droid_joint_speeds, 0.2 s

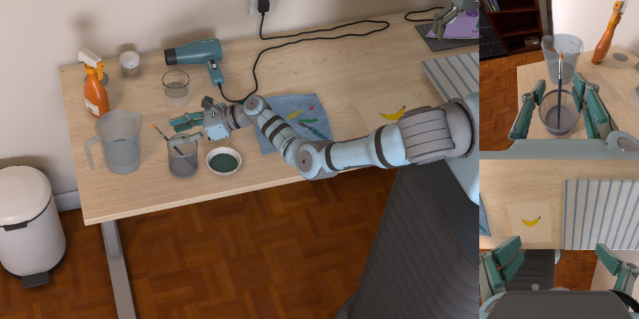R joints 70 0 45 0 -115 0, 553 -212 277, 0 0 -100, 0 -100 0, 120. L joints 30 25 52 -39 -57 -103, 494 602 141, 31 84 -46, 94 -34 0, 48. Torso joints 369. Camera -664 817 1415, 62 -21 -76, -28 -96 4

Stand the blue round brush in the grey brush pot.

[0.00, 0.00, -0.01, 0.00, 0.00, 0.00, 0.00, -0.37, -0.06, 1.05, 0.17, -0.67, -0.36, 0.48, 0.000]
